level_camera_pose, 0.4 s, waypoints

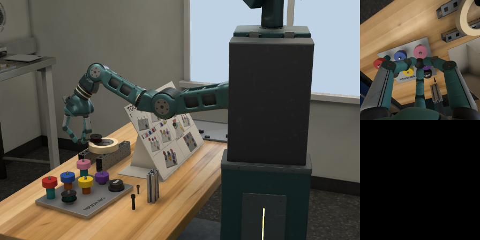R -353 611 1682, -3 100 1, 98 2 20, 19, tips 0 -18 152, 15 9 152, -16 9 151. Base. Camera 780, 0 31 95, 100 1 0
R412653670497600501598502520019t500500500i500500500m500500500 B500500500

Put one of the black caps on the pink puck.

R413665670500600500599500515004t500506497i494497497m508493495
